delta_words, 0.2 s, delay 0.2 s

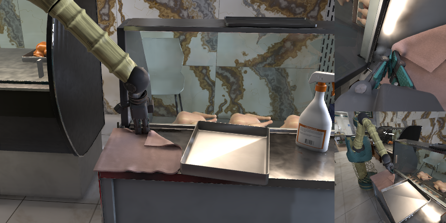R -91 585 1234, 4 93 37, 1 37 -93, 4. Camera 1493, 0 39 92, 100 0 0

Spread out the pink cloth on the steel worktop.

R left 5 up 2 away 13 ccw 1 open 21
